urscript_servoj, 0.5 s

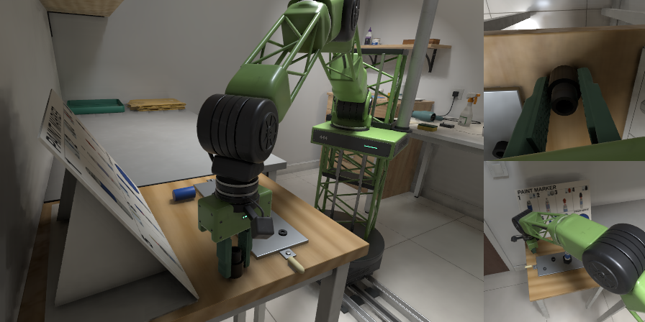R joints -10 62 59 0 59 -70, 1092 188 806, 0 0 -100, 99 -17 0, 30. Torso joints 580. Base. Camera 1392 436 1139, -73 -59 -34, -63 77 3
servoj([-0.1796, 1.0790, 1.0333, 0.0002, 1.0247, -1.2199])
rq_move(182)
set_torso([0.580])
set_base([0.000, 0.000, 0.0000])

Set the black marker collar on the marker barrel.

servoj([-0.1694, 0.9610, 1.1893, -0.0277, 0.9329, -1.5794])
rq_move(206)
set_base([0.000, 0.000, 0.0001])
